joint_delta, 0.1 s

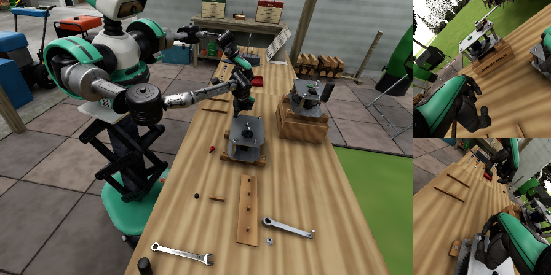R joints 90 13 -83 67 102 -62 -36, 542 96 963, 0 0 -100, 8 100 0, 7, tips 17 31 107, 18 62 108, 6 44 64, -10 42 57, -21 41 52. L joints 88 75 -74 120 60 -79 61, 501 300 1023, 0 0 -100, -97 -26 0, 16, tips 17 -25 106, 17 -68 107, 6 -43 74, -10 -40 66, -21 -39 60. Torso joints 256. Base. Camera 662 -687 1447, -24 74 -62, 93 35 5

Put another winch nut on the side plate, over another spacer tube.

R499500500499499501499493t500505498i501495498m500500500r500500500l500500500 L500500500500500500500501t500500500i500500500m499500500r500500500l500500500 B500500500
